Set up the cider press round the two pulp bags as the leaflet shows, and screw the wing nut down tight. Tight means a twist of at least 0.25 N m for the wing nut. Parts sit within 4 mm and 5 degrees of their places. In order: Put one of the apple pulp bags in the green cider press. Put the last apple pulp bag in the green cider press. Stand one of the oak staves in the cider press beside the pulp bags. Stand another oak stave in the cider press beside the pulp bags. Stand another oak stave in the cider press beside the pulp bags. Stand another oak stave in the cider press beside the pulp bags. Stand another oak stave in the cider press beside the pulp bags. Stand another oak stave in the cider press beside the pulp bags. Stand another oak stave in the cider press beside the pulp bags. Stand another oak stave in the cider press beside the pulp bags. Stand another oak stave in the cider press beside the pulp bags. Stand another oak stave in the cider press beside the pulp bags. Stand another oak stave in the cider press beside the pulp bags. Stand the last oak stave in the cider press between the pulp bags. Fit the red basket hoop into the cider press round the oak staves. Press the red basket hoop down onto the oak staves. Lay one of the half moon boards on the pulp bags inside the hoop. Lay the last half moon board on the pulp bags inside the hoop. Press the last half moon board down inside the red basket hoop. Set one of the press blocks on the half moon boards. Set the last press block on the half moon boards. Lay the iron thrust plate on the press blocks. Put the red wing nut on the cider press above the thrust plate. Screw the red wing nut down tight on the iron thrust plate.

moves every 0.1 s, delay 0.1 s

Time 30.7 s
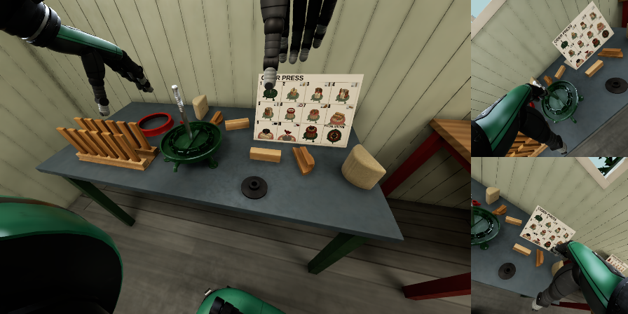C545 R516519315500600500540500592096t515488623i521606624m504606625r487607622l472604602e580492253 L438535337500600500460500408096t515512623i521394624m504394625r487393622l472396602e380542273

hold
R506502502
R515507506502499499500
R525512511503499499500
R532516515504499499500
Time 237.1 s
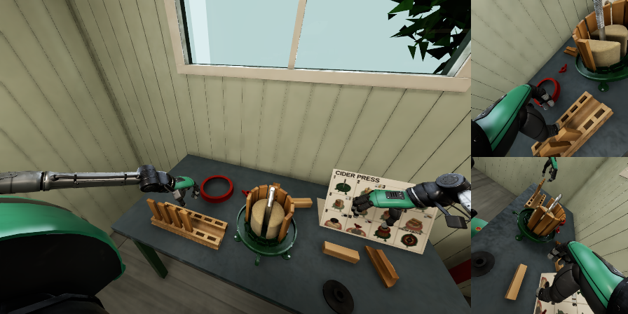C536 R617624328500600500415500552066t515506624i521587626m504587626r487587622l473589609e605570244 L453631356500600500447500415036t515479624i524428625m507428625r490460566l479461560e386540287

L482516498500486500500
L487518499500489500500
L493522498500494501500
L498523498500498501500
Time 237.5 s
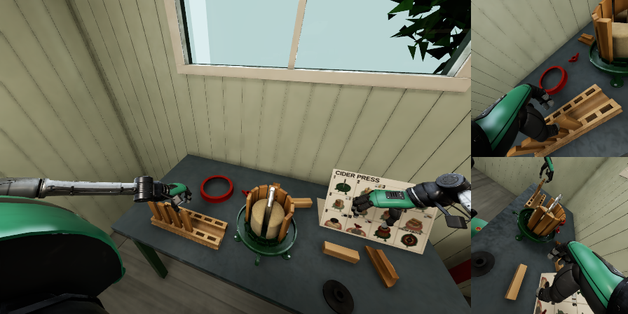C536 R617624328500600500415500552066t515506624i521587626m504587626r487587622l473589609e605570244 L446639355500600500463500407036t515479624i524428625m507428625r490460566l479461560e385540286

L499524499
L500523499
L500518499
L499511500
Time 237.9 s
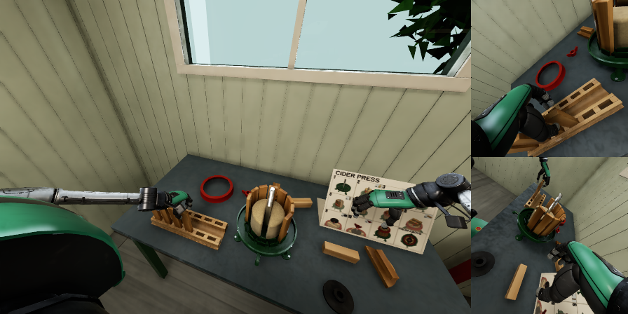C536 R617624328500600500415500552066t515506624i521587626m504587626r487587622l473589609e605570244 L446649354500600500464500407036t515479624i524428625m507428625r490460566l479461560e387546288

L499505500
hold
hold
Lt500497500i500502500m500503500
Lt500495500i500504500m500505500
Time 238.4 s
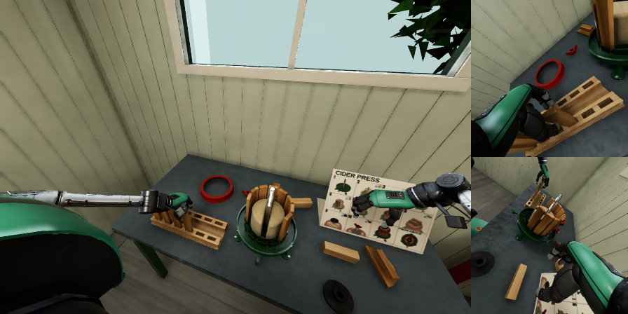C536 R617624328500600500415500552066t515506624i521587626m504587626r487587622l473589609e605570244 L446651354500600500464500407036t515478624i524428625m507428625r490460566l479461560e388548288

Lt500495500i500504500m500505500
Lt500495500i500504500m500505500
Lt500496500i500504500m500505500
Lt500496500i500504500m500505500
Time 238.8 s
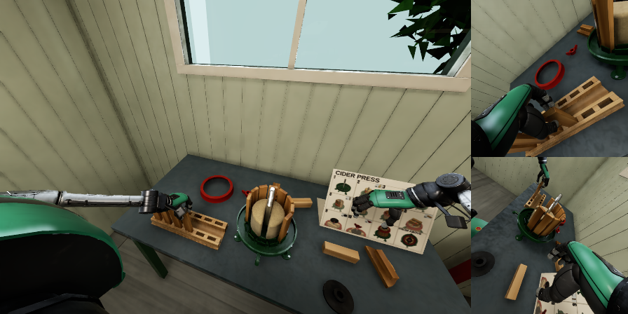C536 R617624328500600500415500552066t515506624i521587626m504587626r487587622l473589609e605570244 L446651354500600500464500407024t515472624i524433625m507434626r490460566l479461560e388548288

Lt500496500i500505500m500506500
Lt500496500i500505500m500506500
Lt500496500i500505500m500506500
Lt500495500i500505500m500503500
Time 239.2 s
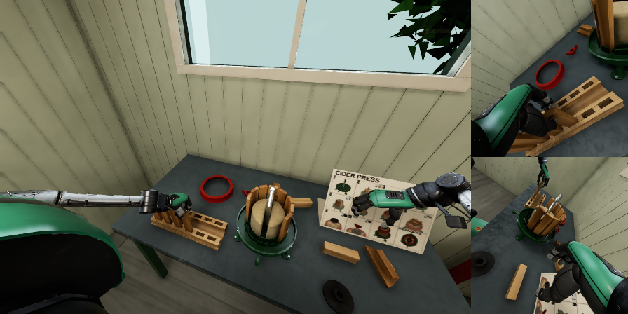C536 R617624328500600500415500552066t515506624i521587626m504587626r487587622l473589609e605570244 L446651354500600500464500407013t515468625i524439625m507441626r490460566l479461560e388548288

Lt500500499i500505500m500500499
Lt500498499i500501500m499503499
Lt500490497i499503498m499507497r500500499l500500499
Lt502481494i498506497m499510496r500500497l500500497
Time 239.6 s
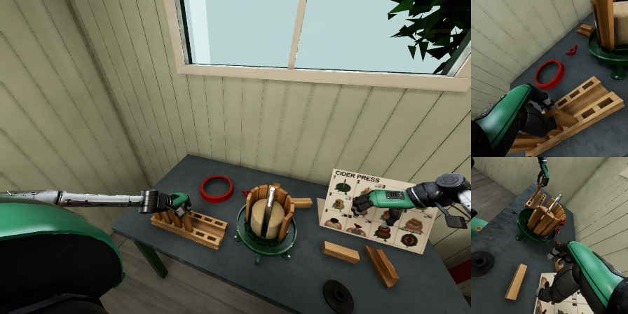C536 R617624328500600500415500552066t515506624i521587626m504587626r487587622l473589609e605570244 L446651355500600500464500407012t515469625i524442626m506442626r490460566l479461560e388548288

Lt502476491i498509496m499511495l501500497
L500498500t502477492i498510497r500500497
L500491500r500500497l501499497
L500481500
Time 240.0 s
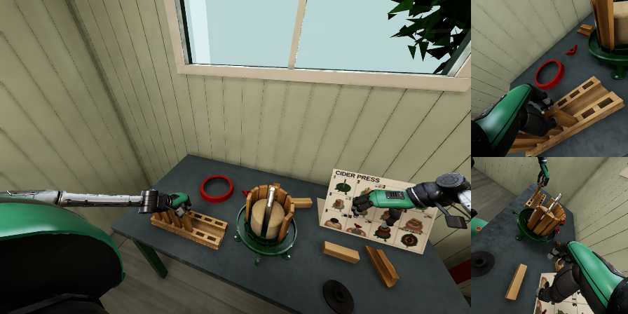C536 R617624328500600500415500552066t515506624i521587626m504587626r487587622l473589609e605570244 L446650354500600500464500407009t515466624i523442625m505443626r490460563l480461557e388548288

L500473499i499510496r500500497l500500498
L500468500r500499497l500500498
L500466500
L501468499
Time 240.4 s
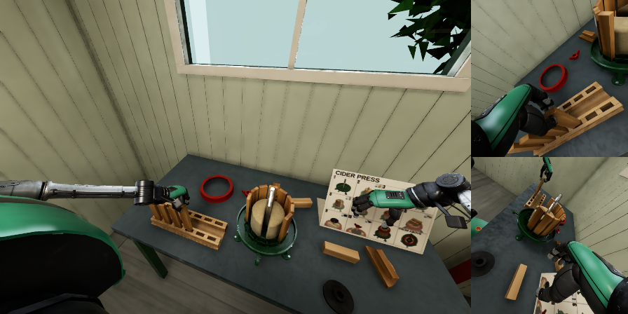C536 R617624328500600500415500552066t515506624i521587626m504587626r487587622l473589609e605570244 L446638355500600500464500407009t515466624i524442625m505443626r490460559l479461553e386541286

L506472499500502500500t501479492r500499498l500499498
L512477498500505500500
L520485497500510500500
L528492495501514501500r500499499l500499499
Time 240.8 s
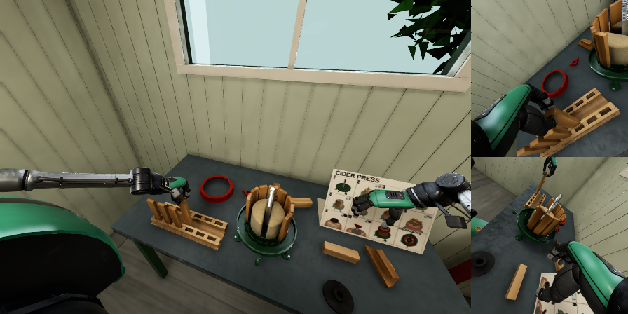C536 R617624328500600500415500552066t515506624i521587626m504587626r487587622l473589609e605570244 L449627354499600501459500409009t515466624i524442625m505443626r490459557l479460551e384535284

L533496495502515501500
L534497495502516501500
L533497494501517501500
L533497493501516500500
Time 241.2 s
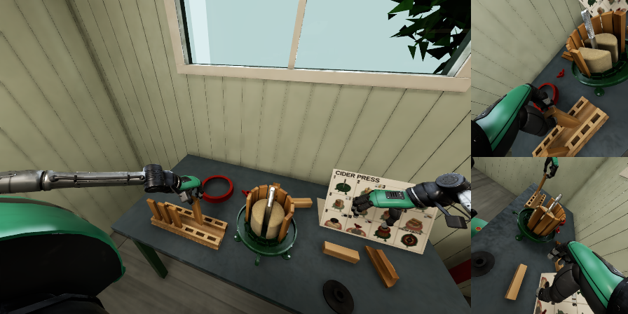C536 R617624328500600500415500552066t515506624i521587626m504587626r487587622l473589609e605570244 L463625351498600503438501421009t515466624i524442625m505443626r490458556l478459551e386540287

L534498492502516500500
L534498492502516501500
L534498494502516501500e512517514
L533499495502517501500
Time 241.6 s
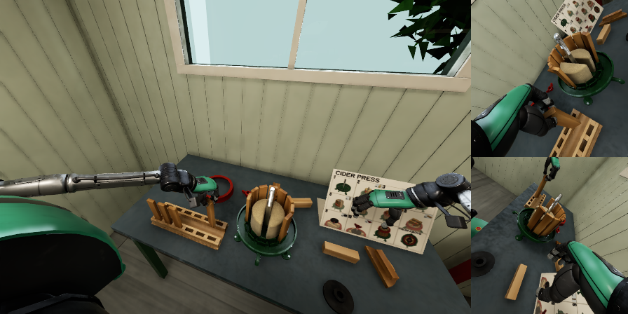C536 R617624328500600500415500552066t515506624i521587626m504587626r487587622l473589609e605570244 L478625348498600506421502438009t515466624i524442625m505443626r490458556l478459551e389548291

L533498495502517501500
L533498493501516501500
L533497493501516500500
L532498494502516500500
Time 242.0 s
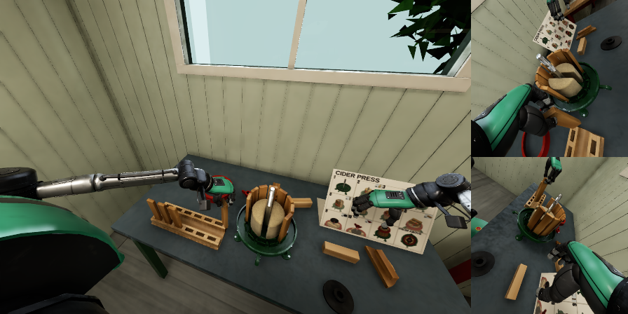C536 R617624328500600500415500552066t515506624i521587626m504587626r487587622l473589609e605570244 L493624346498600509408502460009t515466624i524442625m505443626r490458556l478459551e396556297

L532498494502515501500
L531499495501514501500
L527500498501510500500
L522502501501506500500
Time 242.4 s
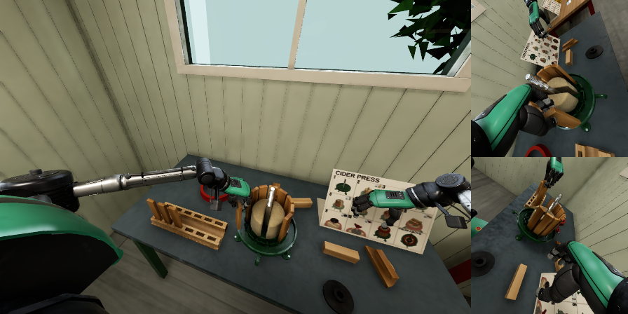C536 R617624328500600500415500552066t515506624i521587626m504587626r487587622l473589609e605570244 L506624343499599511402501482009t515466624i524442625m505443626r490458556l478459551e405563303

L518503503
L515504503
L511504503
L507503502
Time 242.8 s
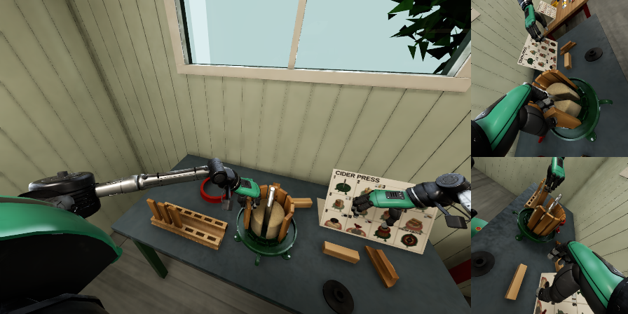C536 R617624328500600500415500552066t515506624i521587626m504587626r487587622l473589609e605570244 L514626345500599512401501485009t515466624i524442625m505443626r490458556l478459551e412567307

L503501501t501479492i498511496r499499499
hold
hold
hold
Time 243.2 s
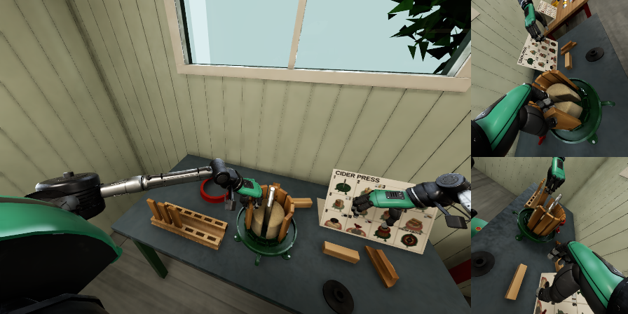C536 R617625328500600500415500552066t515506624i521587626m504587626r487587622l473589609e605570244 L515626345500599512401501485009t515466624i524442625m505443626r490457556l478459551e414568308

L500502500501500500500
L501504501502500500500
L502504501502501500500
L501505502502501500500
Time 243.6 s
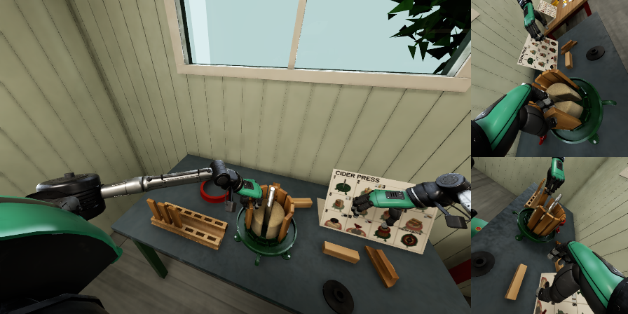C536 R617624328500600500415500552066t515506624i521587626m504587626r487587622l473589609e605570244 L516627345500599514401502485009t515466624i524442625m505443626r490457556l478459551e414568307

L501505501
L501505500501500500500
L500505500
L500505500
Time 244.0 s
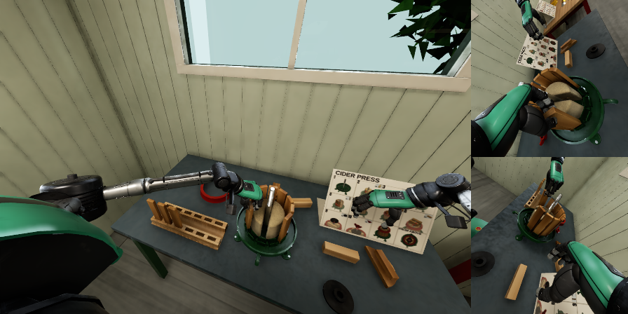C536 R617624328500600500415500552066t515506624i521587626m504587626r487587622l473589609e605570244 L516630346500599516401502486009t515466624i524442625m505443626r490457556l478459551e414570307

L500505500
L500505500
L500504499
L500502497
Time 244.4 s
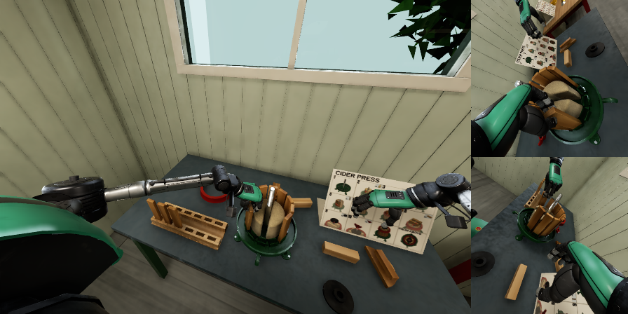C536 R617624328500600500415500552066t515506624i521587626m504587626r487587622l473589609e605570244 L516632346500599516401502486009t515466624i524442625m505443626r490457556l478459551e415570307

L500500496
L500500497
L500500497
L501500498
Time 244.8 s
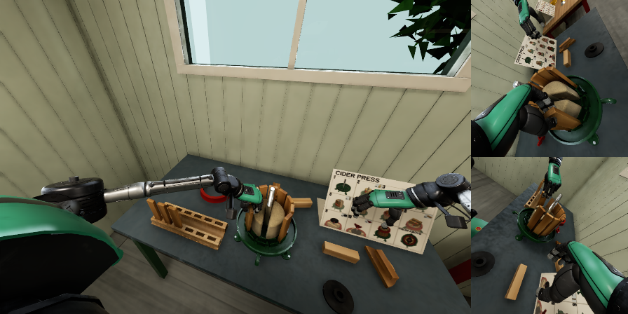C536 R617624328500600500415500552066t515506624i521587626m504587626r487587622l473589609e605570244 L516633345500599516401502486009t515466624i524442625m505443626r490457556l478459551e414571307

L500501500
L500503502499500500500i497512495m500512494
L499504504498500500500
L499502505497500500500
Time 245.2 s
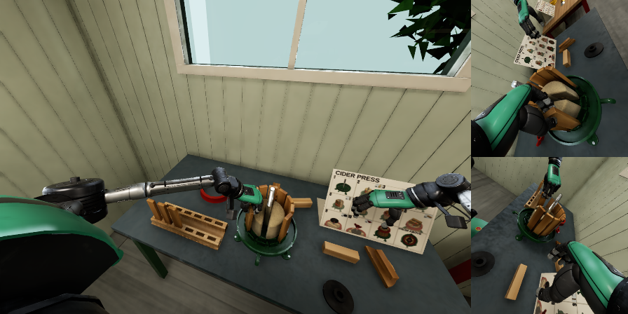C536 R617624328500600500415500552066t515506624i521587626m504587626r487587622l473589609e605570244 L516634345500599515401502486009t515466624i524442625m506443626r490457556l478459551e415571307

L498501506496500499500
L498501506496500499500
L499501506497500499500
L499501506497500500500
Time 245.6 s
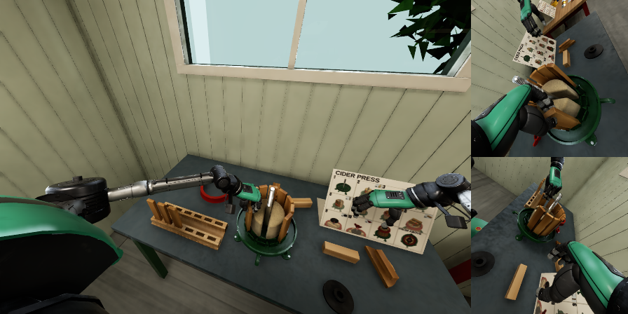C536 R617624328500600500415500552066t515506624i521587626m504587626r487587622l473589609e605570244 L515635347501600509401502486009t515466624i523443625m506443626r490457556l478459551e416571307

L499500506497500500500
L499500506496500499500
L499501506497500499500
L499502504498500499500
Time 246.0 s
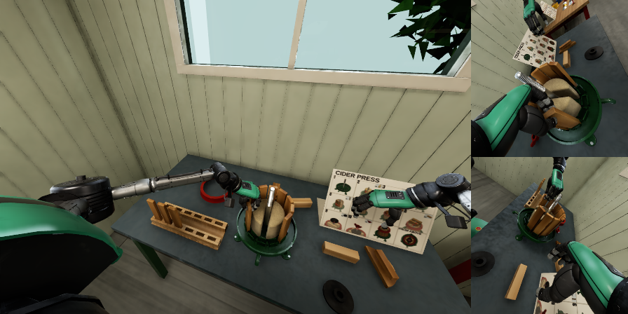C536 R617625328500600500415500552066t515506624i521587626m504587626r487587622l473589609e605570244 L515635350501600504401502486009t515466624i523443625m506443626r490457556l478459551e417571308

L499502502498500500500
L499503500
hold
L500500500
hold
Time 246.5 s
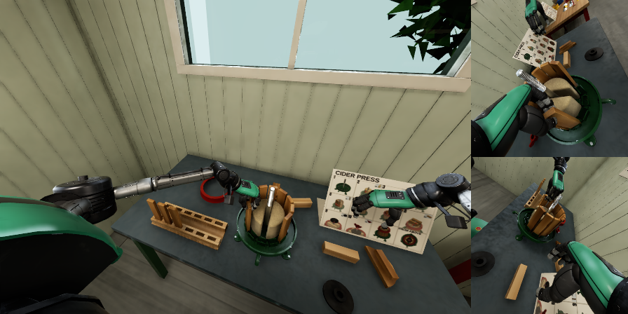C536 R617624328500600500415500552066t515506624i521587626m504587626r487587622l473589609e605570244 L515636351502600502401502486009t514466624i523443625m506443626r490457556l478459551e418572309

L500500500
hold
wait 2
L499500500t501485495i499508497m500508497
Lt500496499i500502499m500502499
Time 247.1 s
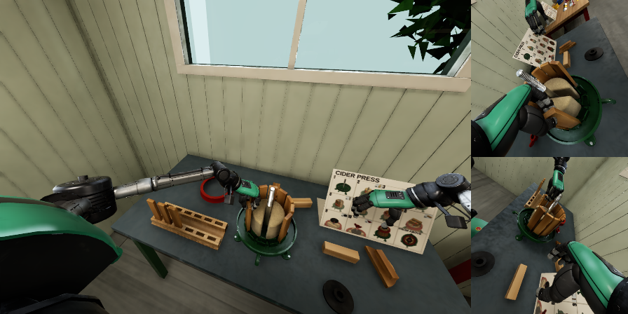C536 R617624328500600500415500552066t515506624i521587626m504587626r487587622l473589609e605570244 L515635351502600502401502486009t514466624i523443625m506443626r490457556l478459551e418571309

Lt500501500i500499500m500499500
Lt500501500i500498500m500499500
Lt500501500i500498500m500498500
Lt500502500i500498500m500498500
Lt500506499i500494500m500492499r500501502l500501501
